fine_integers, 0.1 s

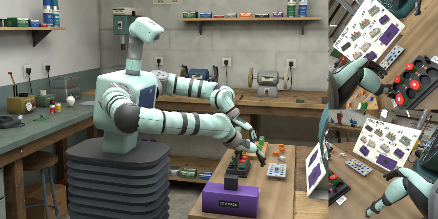R 559 -234 98, -9 50 -86, 99 17 0, 81, tips 13 -10 103, 18 89 104, 3 90 105. L 518 -4 94, 0 3 -100, -100 1 0, 26, tips 13 -20 104, 18 -58 106, 3 -59 105. Base. Camera 727 -1658 542, -31 93 -18, 95 31 0
55852,-23381,9827,-17369,-20651,-4711,8060,1261,-1028,10332,1782,8899,10428,340,8954,10527,51818,-441,9372,-21948,22125,282,2645,1255,-1971,10438,1762,-5849,10566,327,-5903,10537,0,0,0

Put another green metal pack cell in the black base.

55857,-23399,9820,-17373,-20649,-4709,8060,1259,-1023,10334,1785,8896,10429,337,8951,10528,51466,4106,8949,-22058,22130,324,2957,1268,-1866,10437,1761,-5974,10563,330,-5996,10535,1,-1,4
